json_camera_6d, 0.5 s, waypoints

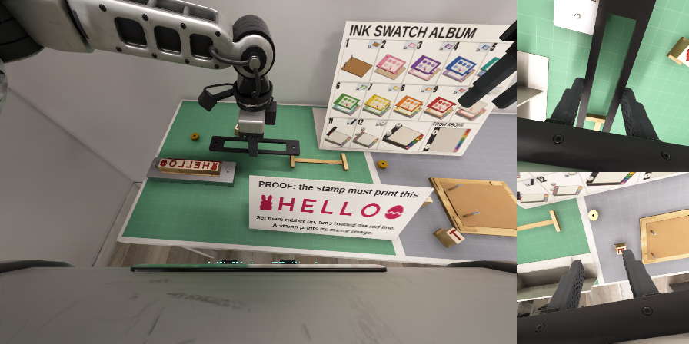R 373 -119 279, 0 52 86, 100 3 -1, 47. L -10 -71 427, 0 51 86, 7 -86 51, 45. Base. Head 0 59. Camera 418, 0 -52 -86
{"right": {"position": [0.373, -0.119, 0.279], "rotation": [0.028, -0.856, 0.517, 1.000, 0.026, -0.010], "gripper": 0.047}, "left": {"position": [-0.010, -0.071, 0.427], "rotation": [-0.997, -0.062, 0.038, 0.073, -0.855, 0.513], "gripper": 0.045}, "base": [0.000, 0.000, 0.000], "head": [0.001, 1.029]}

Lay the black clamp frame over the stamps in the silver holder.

{"right": {"position": [0.373, -0.119, 0.279], "rotation": [0.028, -0.856, 0.517, 1.000, 0.026, -0.011], "gripper": 0.047}, "left": {"position": [-0.163, -0.043, 0.415], "rotation": [-0.997, -0.064, 0.035, 0.073, -0.853, 0.516], "gripper": 0.035}, "base": [0.000, 0.000, 0.000], "head": [0.001, 1.029]}
